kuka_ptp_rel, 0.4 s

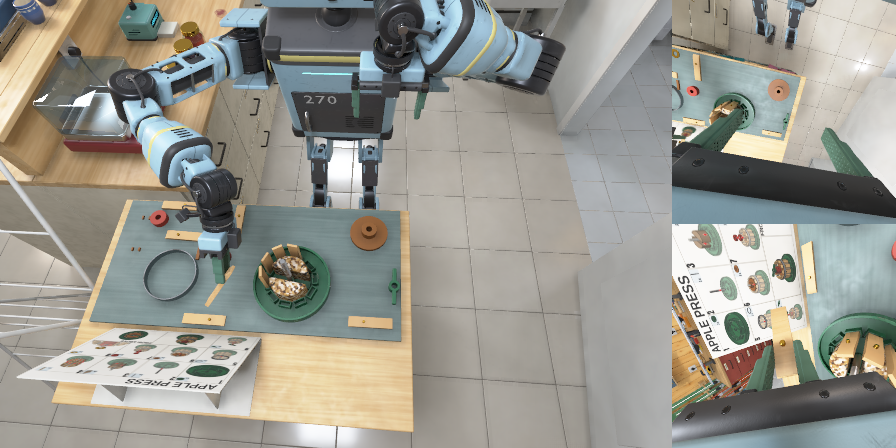R joints 124 39 -108 94 72 -64 -30, 629 -226 250, 60 -4 -80, -80 -3 -60, 27. L joints 138 29 -74 97 127 -115 81, 344 123 479, 0 0 -100, 0 100 0, 110. Torso joints 490. Base. Camera 893 87 1051, -45 -7 -89, -8 100 -4

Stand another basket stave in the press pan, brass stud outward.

R: PTP_REL {A1 0.35, A2 -13.11, A3 4.09, A4 -10.95, A5 5.96, A6 -12.17, A7 31.03}
R: GRIP(0.0)
L: PTP_REL {A1 -0.13, A2 0.05, A3 -0.04, A4 0.05, A5 -0.04, A6 0.05, A7 -0.05}
